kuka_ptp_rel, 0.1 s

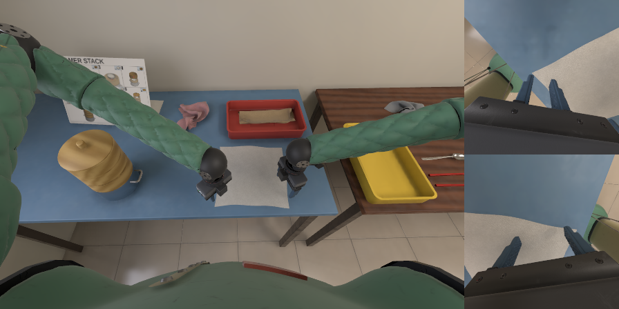R joints 84 51 -125 130 58 -64 -22, 488 -205 42, 0 0 -100, -94 -34 0, 86. L joints 88 29 -128 132 59 -64 -25, 437 56 63, 0 0 -100, 69 -72 0, 32. Torso joints 805. Base. Head 0 55. Camera 136 -1 752, 57 0 -82, 0 -100 0

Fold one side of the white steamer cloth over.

R: PTP_REL {A1 -0.09, A2 0.20, A3 -0.41, A4 1.25, A5 -0.86, A6 -0.46, A7 -2.71}
R: GRIP(79.4)
L: PTP_REL {A1 -0.65, A2 -0.51, A3 -0.05, A4 -0.15, A5 -0.63, A6 -0.16, A7 0.67}
SET_torso({t1 -1.7})
